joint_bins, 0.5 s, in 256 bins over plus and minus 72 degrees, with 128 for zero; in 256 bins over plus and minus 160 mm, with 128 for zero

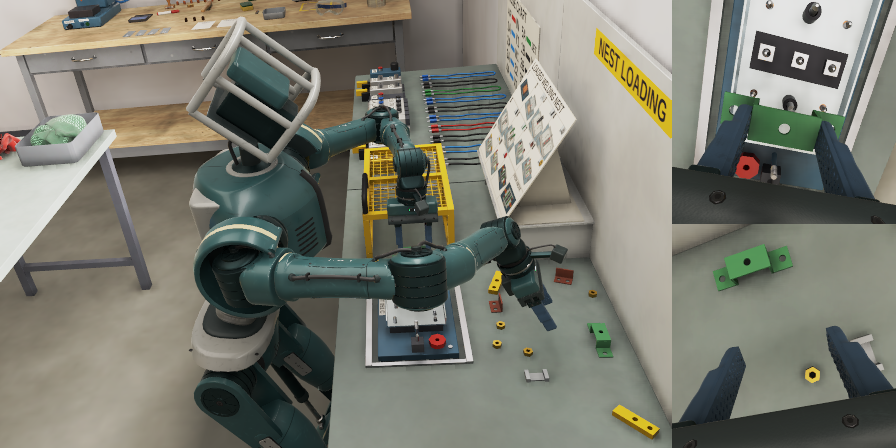R joints 98 16 -111 82 -108 64 -103, 597 -55 100, 47 -2 -88, -5 -100 0, 69. L joints 78 53 -78 132 88 -87 -8, 330 140 126, 1 -17 -99, -100 -6 0, 52. Torso joints 379. Base. Camera 381 -1114 986, -15 84 -52, 99 11 -11

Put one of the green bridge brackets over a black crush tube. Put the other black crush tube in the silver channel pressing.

114 111 130 83 131 112 99 159 121 127 123 130 118 133 130 97 128 128 128 128
